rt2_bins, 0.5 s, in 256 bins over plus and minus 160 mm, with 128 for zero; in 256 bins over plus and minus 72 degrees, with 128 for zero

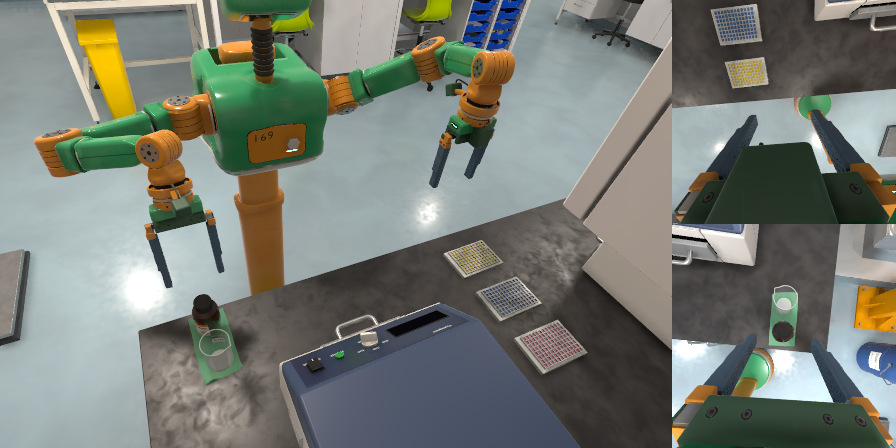R 360 -235 163, 38 0 -93, 2 -100 1, 80. L 377 299 261, -1 0 -100, 0 -100 0, 80. Camera 846 -217 735, -63 34 -70, 41 91 7

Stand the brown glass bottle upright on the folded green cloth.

0 127 128 135 128 128 128 0 128 128 128 128 128 128 0
